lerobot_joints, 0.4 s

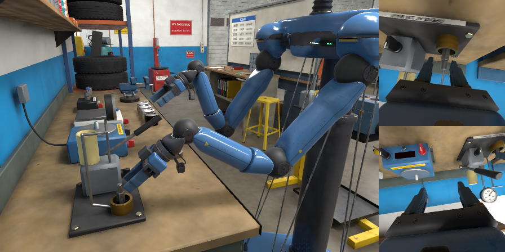R joints 9 26 134 15 -104 -6, 595 -245 252, 82 11 -56, -14 99 0, 75. L joints -9 33 87 -1 -71 2, 762 113 97, 75 -9 -66, 12 99 0, 42. Torso joints 619. Camera 810 776 485, -31 -89 -32, -94 33 0
{"right_j1.pos": 9.4, "right_j2.pos": 25.7, "right_j3.pos": 133.9, "right_j4.pos": 14.6, "right_j5.pos": -104.4, "right_j6.pos": -6.3, "right_grip.pos": 80, "left_j1.pos": -9.0, "left_j2.pos": 32.7, "left_j3.pos": 87.1, "left_j4.pos": -1.5, "left_j5.pos": -70.8, "left_j6.pos": 1.7, "left_grip.pos": 45, "t1.pos": 619.4}

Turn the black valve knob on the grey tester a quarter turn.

{"right_j1.pos": 9.4, "right_j2.pos": 25.7, "right_j3.pos": 133.9, "right_j4.pos": 14.6, "right_j5.pos": -104.4, "right_j6.pos": -6.4, "right_grip.pos": 80, "left_j1.pos": -20.1, "left_j2.pos": 26.0, "left_j3.pos": 92.9, "left_j4.pos": -16.1, "left_j5.pos": -63.8, "left_j6.pos": 16.5, "left_grip.pos": 45, "t1.pos": 619.4}
